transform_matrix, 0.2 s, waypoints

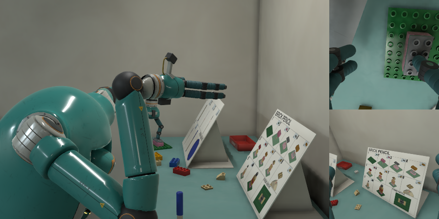R 457 -59 411, 58 81 -7, 80 -58 -12, 126, tips 0 -75 146, 12 74 147, -12 74 147. L 77 805 57, -7 -5 -100, 80 60 -9, 73, tips 0 46 146, 12 -44 146, -12 -44 147. Base. Camera 634 -1199 548, -23 96 -17, 97 23 -1
right matrix: 0.137 0.804 0.578 0.457 -0.011 -0.582 0.813 -0.059 0.990 -0.118 -0.071 0.411; gripper: 0.126; thumb: 0.000 -0.075 0.146; index: 0.012 0.074 0.147; middle: -0.012 0.074 0.147
left matrix: -0.599 0.797 -0.074 0.077 0.801 0.597 -0.045 0.805 0.008 -0.086 -0.996 0.057; gripper: 0.073; thumb: 0.000 0.046 0.146; index: 0.012 -0.044 0.146; middle: -0.012 -0.044 0.147
base: 0.000 0.000 0.000

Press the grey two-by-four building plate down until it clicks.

left matrix: -0.599 0.797 -0.081 0.078 0.801 0.597 -0.051 0.805 0.008 -0.096 -0.995 0.058; thumb: 0.000 0.045 0.146
